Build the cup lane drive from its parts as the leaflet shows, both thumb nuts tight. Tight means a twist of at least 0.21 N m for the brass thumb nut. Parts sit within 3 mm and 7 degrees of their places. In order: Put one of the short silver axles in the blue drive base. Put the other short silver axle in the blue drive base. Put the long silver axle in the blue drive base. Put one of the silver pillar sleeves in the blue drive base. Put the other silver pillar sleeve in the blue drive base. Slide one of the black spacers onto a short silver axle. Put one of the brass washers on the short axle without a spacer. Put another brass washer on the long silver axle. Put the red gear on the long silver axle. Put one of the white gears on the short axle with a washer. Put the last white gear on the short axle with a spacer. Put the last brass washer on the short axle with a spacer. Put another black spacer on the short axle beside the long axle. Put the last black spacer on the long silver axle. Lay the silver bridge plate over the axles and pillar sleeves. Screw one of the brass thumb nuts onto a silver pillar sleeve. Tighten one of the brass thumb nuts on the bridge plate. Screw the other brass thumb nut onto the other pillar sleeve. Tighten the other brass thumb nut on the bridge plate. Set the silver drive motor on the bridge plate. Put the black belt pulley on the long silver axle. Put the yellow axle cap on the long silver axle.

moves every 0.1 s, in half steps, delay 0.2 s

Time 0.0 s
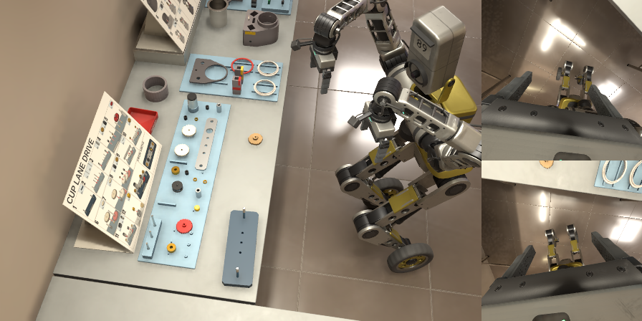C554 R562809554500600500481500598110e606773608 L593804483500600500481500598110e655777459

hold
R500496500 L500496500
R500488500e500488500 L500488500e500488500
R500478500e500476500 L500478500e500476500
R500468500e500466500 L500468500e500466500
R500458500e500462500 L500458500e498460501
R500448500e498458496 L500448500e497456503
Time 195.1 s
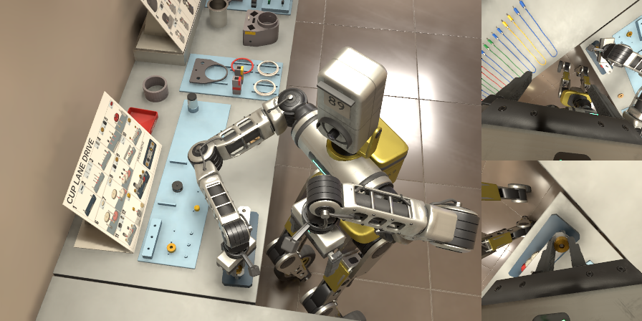C554 R495855411500600500425500434026e473812478 L537757377500600500448500585110e603731375

hold
R500500500500494500510
R500500500500482500500
R501500502500446500500
R500500500500412500500
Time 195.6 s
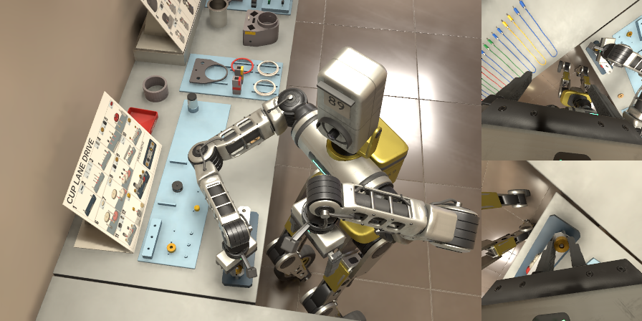C554 R496855411500600500426500433036e473812478 L537757377500600500448500585110e603731375

R500500500500398500500
R500500500500396500500
R500500500500394500500
R499498498500394500500
R500500500500396500500
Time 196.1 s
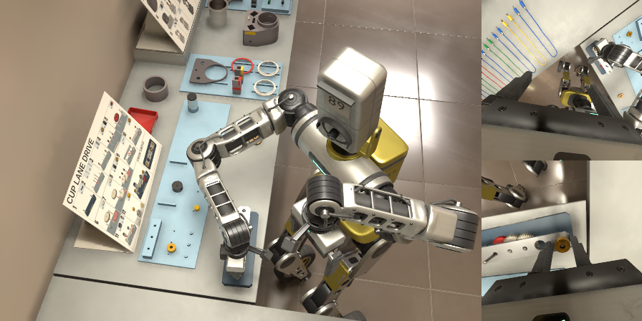C554 R496855411500600500502500400036e472809478 L537757377500600500448500585110e603731375

R500500500500396500500
R500500500500394500500
R500500500500394500500
R500500500500396500500
R500500500500396500500
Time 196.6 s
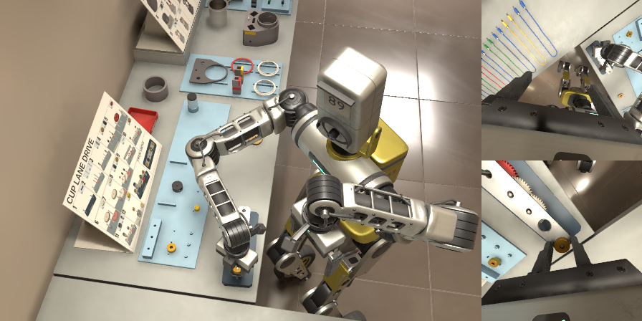C554 R496855411500600500586501449036e471806478 L537757377500600500448500585110e603731375

R500500500500394500500
R500500500500394500500
R500500500500396500500
R500500500500396500500
R500500500500396500500
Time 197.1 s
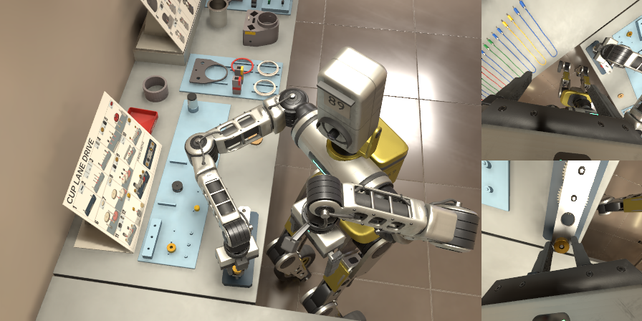C554 R496855411499600500589501545036e471803478 L537757377500600500448500585110e603731375

R500500500500394500500
R500500500500394500500
R500500500500396500500
R500500500500396500500
R500500500502394499500
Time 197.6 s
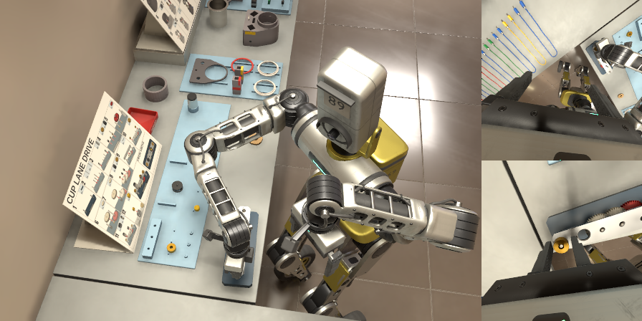C554 R496855411500600499500501600036e470800479 L537757377500600500448500585110e603731375

R500500500502394499500
R500500500500396500500
R500500500500396500500
R500500500500394500500
R500500500500394500500
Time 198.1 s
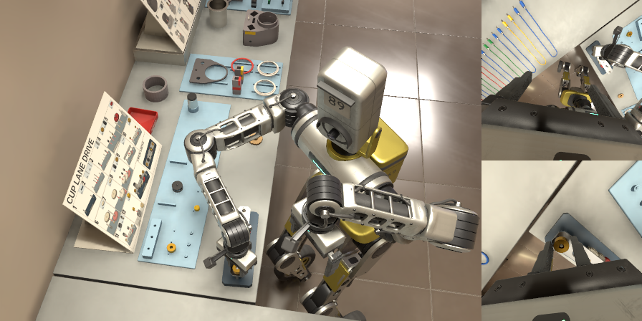C554 R496855411500600500421500561036e470799478 L537757377500600500448500585110e603731375

R500498500500402500500
R500498500500440500500
R500500500500480500500
hold
hold
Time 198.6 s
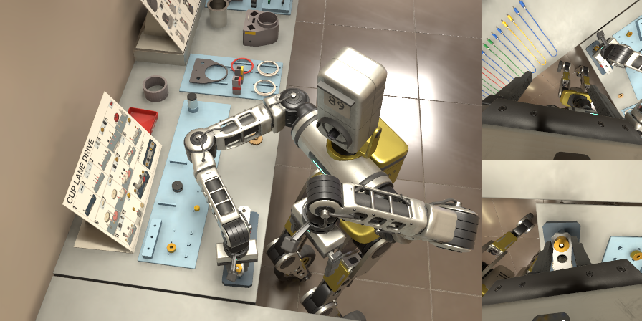C554 R496855411500600500401500489036e470798478 L537757377500600500448500585110e603731375

R500500500500506500464
R500500500500518500500
R500500500500554500500
R500500500500588500500
R500500500500602500500
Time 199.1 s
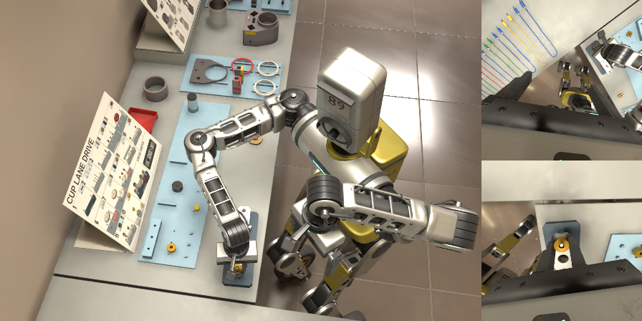C554 R496855411500600500400500500026e470798478 L537757377500600500448500585110e603731375

R500500500500604500500
R498500501500606500500
R498500501500606500500
R498500501500606500500
R498500501500606500500
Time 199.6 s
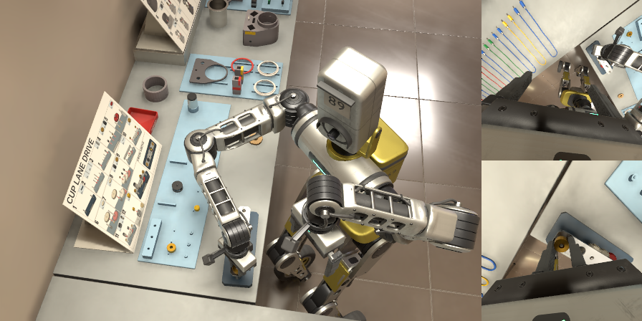C554 R496855411500600500444500583026e470799478 L537757377500600500448500585110e603731375

R498500501500604500500
R498500501500604500500
R496500502500606500500e501514502
R496500502500606500500
R497500503500606500500
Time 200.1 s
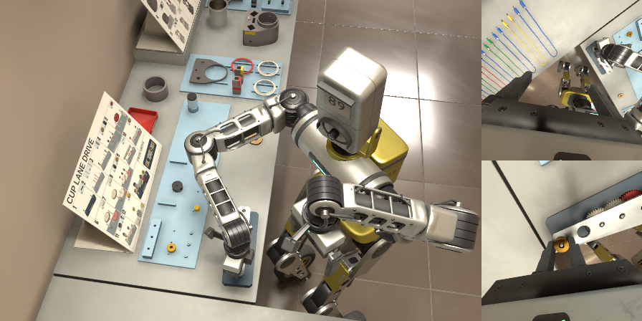C554 R496855410500600500549500587026e471802478 L537757377500600500448500585110e603731375

R497500503500606500500
R497500503500606500500
R499500503501606502500
R499500503503606501500
R500500504502604499500
